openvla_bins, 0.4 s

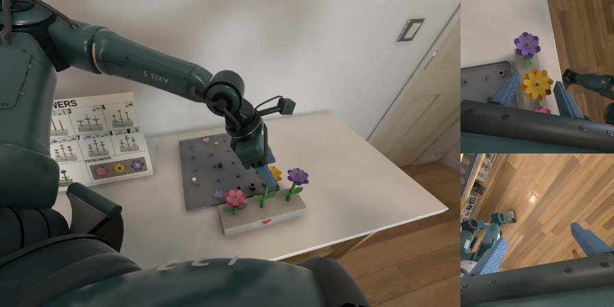R 575 247 46, 0 72 70, 90 30 -31, 110. L 95 38 421, 49 67 55, -14 69 -71, 60. Base. Head 26 44. Camera 1358, 0 -72 -70

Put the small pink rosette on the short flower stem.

128 128 128 128 128 128 255 94 94 154 128 92 93 109 128 128 128 128 128
